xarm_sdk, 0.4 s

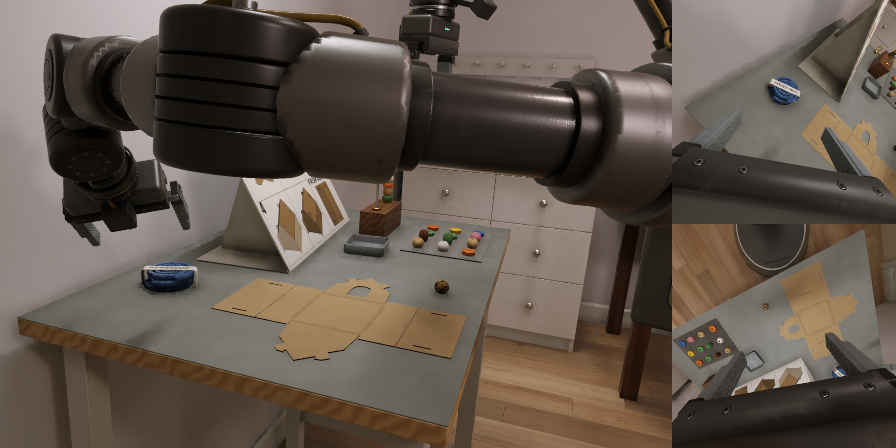R 457 -13 317, 0 0 -100, 0 100 0, 110. L 724 304 140, 41 -61 -67, -72 -67 18, 110. Camera 112 774 346, 51 -82 -25, -84 -54 4
right.set_servo_cartesian([456.6, -13.1, 316.5, -179.9, 0.0, -180.0])
right.set_gripper_position(850)
left.set_servo_cartesian([723.5, 303.7, 139.6, 165.0, -45.8, -35.8])
left.set_gripper_position(850)

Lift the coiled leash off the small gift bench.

right.set_servo_cartesian([456.3, -13.0, 317.0, -180.0, 0.0, -179.9])
left.set_servo_cartesian([730.7, 265.0, 152.3, 176.3, -37.6, -49.8])
